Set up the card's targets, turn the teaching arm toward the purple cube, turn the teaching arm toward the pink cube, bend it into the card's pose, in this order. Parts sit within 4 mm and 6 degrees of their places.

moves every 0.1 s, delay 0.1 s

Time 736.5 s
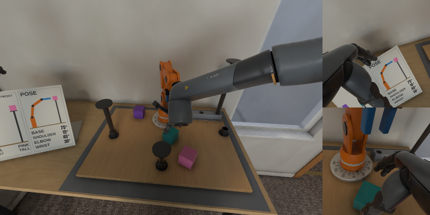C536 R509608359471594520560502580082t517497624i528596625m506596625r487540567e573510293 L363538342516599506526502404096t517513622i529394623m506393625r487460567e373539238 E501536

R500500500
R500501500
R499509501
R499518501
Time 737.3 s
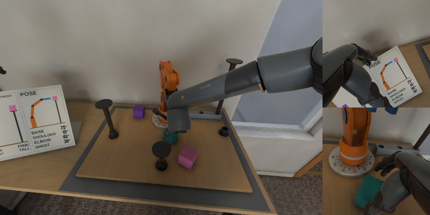C536 R509617360471593520561502580082t517497624i528596625m506596625r487540567e570515297 L363538342516599506526502404096t517513622i529394623m506393625r487460567e373539238 E501536

R500508500t500508500i499491500m500492500
R499502500t500512500i499488500m500488500
R499500500t500511500i499488500m500488500
R500501500t500510500i500495500m500495500
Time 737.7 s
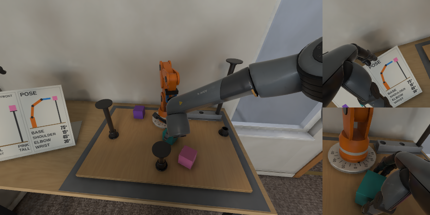C536 R508621360471593520561502580067t517505624i527587625m506588625r487540567e569517299 L363538342516599506526502404096t517513622i529394623m506393625r487460567e373539238 E501536

Rt500503500i500495500m500495500
R500501500t501500500i500499500m500499500
Rt500504500i500497500m500497500r500500499
R500499499t500509500i500496500m500496499r500500497
R499493499t500510500i500495500
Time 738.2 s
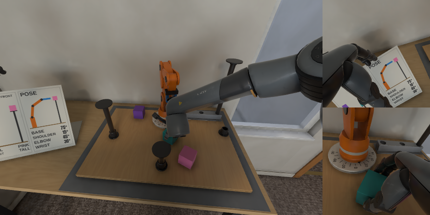C536 R508621360471593520561502579055t517510624i527582625m506582625r487540566e568518299 L363538342516599506526502404096t517513622i529394623m506393625r487460567e373539239 E501536

R499486500t501511499i500494500m500494499r500500497
R500481499r500500497
R501480499r500500497
R501488499i500494499r500500497
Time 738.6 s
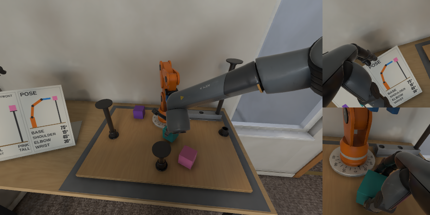C536 R508615360471593520561502579054t517511624i527581625m506581624r487540562e570515297 L363538342516599506526502403096t517513622i529394623m506393625r487460567e373539238 E501536

hold
Rr500501497
hold
R500498498
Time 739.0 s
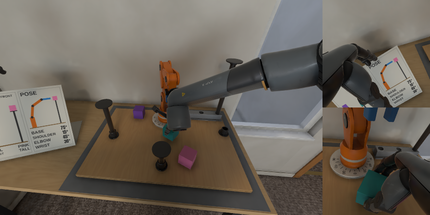C536 R508613360471593520561502579054t517511624i527581624m506581624r487541559e571513296 L363538342516599506526502404096t517513622i529394623m506393625r487460567e373539238 E501536

R498489490500496499500r500501499e502490493
R495479482499492498500e507483487
R492473475499489498500e513481482
R490471472499486499500e516482480
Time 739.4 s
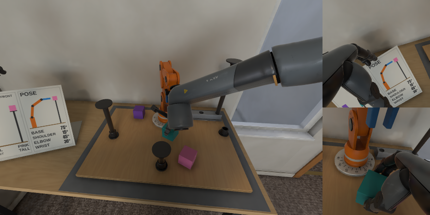C536 R507607354471594517554501584054t517511624i527581624m506581624r487542557e573510293 L363538342516599506526502403096t517513622i529394623m506393625r487460567e373539238 E501536

R491473475499486500500
R492476479500487501500
R493479482500489502500
R494481483500491502500
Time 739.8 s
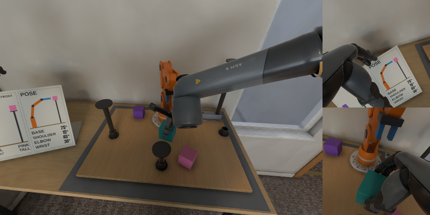C536 R503596343468594511536501593054t517511624i527581624m506581624r487542557e580503285 L363538342516599506526502403096t517513622i529394623m506393625r487460567e373539239 E501536

R494483483500492501500
R494486482500492501500
R493485479500491501500
R493484476500491501500
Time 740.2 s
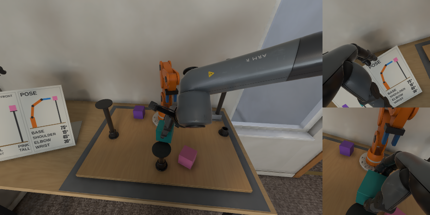C536 R500589335465593507524502597054t517511624i527581624m506581624r487542557e586501279 L363538342516599506526502403096t517513622i529394623m506393625r487460567e373539239 E501536

R493489477500492500500e507495488
R493496481500493500500e503496493
R495505487500494500500e501500499
R498513492499496500500e499502503
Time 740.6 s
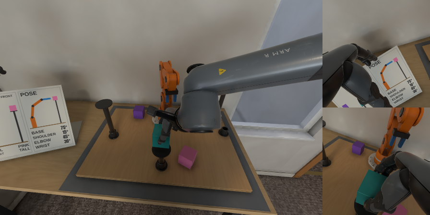C536 R497585325464593503512501599054t517511624i527581624m506581624r487542557e589499274 L363538342516599506526502404096t517513622i529394623m506393625r487460567e373539239 E501536

R500514496
R501510498
hold
R500501500
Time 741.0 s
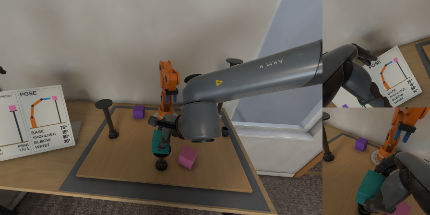C536 R497590323464593502510502600054t517511624i527581624m506581624r487542557e589500276 L363538342516599506526502403096t517513622i529394623m506393625r487460567e373539238 E501536

hold
hold
R501503500
R501505500
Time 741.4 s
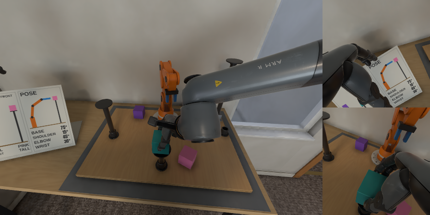C536 R497590323464593502510502600054t517511624i527581624m506581624r487542557e588500276 L363538342516599506526502404096t517513622i529394623m506393625r487460567e373539238 E501536

R500505500
R499503500
R500503500
R501503500
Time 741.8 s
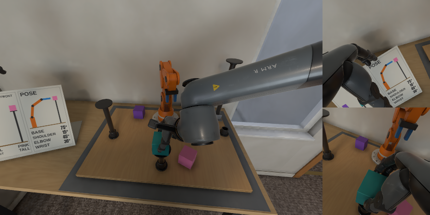C536 R497592323464593502510502600054t517511624i527581624m506581624r487542557e588501277 L363538342516599506526502404096t517513622i529394623m506393625r487460567e373539238 E501536

hold
Rt500508500i500496500m500496500r500501499
Rt500503500i500499500m500499500r500501500
R501501500t500499500i500501500m500501500r500499500
Rt500499500i500501500r500499501
Rt500498500i500502500m500502500
R500500500t500498500i500503500m500503500
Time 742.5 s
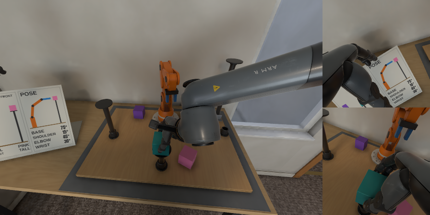C536 R497593324464593502510502600057t517509624i527582624m506582625r487542557e588501277 L363538342516599506526502403096t517513622i529394623m506393625r487460567e373539239 E501536

Rt500495500i501506500m500506500r500500501
Rt500490500i501511500m500511500r500499505
Rt500490500i501511500m500511500r500498506
Rt500494500r500499506
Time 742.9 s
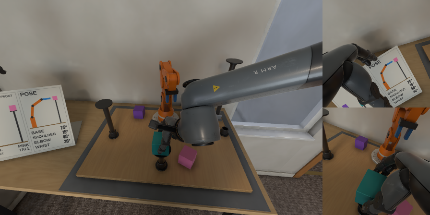C536 R497593324464593502510502600069t517504624i527589625m506589625r487541559e588501277 L363538342516599506526502404096t517513622i529394623m506393625r487460567e373539239 E501536

Rr500500504
R500498500r500500503
R500490500
R501482501
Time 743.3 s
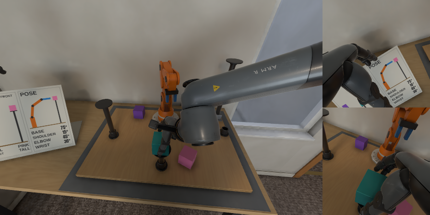C536 R497592323464593502510502600082t517498624i528596625m506596625r487540566e588501277 L363538342516599506526502404096t517513622i529394623m506393625r487460567e373539238 E501536

R502477500
R503475500
R507475502501503501500e511497484
R513478505501507502500t500503500i500497500m500497500e512498484
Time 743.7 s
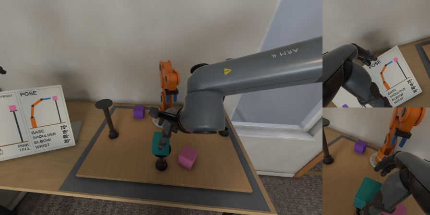C536 R498583324464593502510502600082t517498624i528596625m506596625r487540566e592500272 L363538342516599506526502403096t517513622i529394623m506393625r487460567e373539239 E501536

R518484508500510504500m500498500e514502486
R523490512501513505500t500507501i500495501m500496500r500500498
R528494514502516506500t500503500i500497500m500496500r500500501
R530496515502517506500t500502500i500498500m500498500r500501500
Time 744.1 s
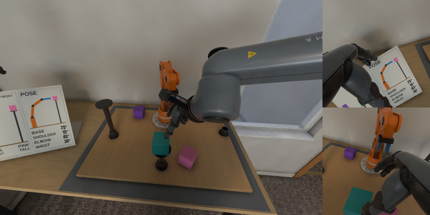C536 R505575328460591509524501597076t517501624i528593625m506593625r487540566e598501266 L363538342516599506526502403096t517513622i529394623m506393625r487460567e373539239 E501536

R530497515502516506500t500505500i500497500m500497500r500500499
R529498515503516506500t500502500i500496500m500495500r500500501
R528499515504517506500t500502500i500495500r500500501
R528499516504517506500t500502500i500496500m500495500r500500501e506504494
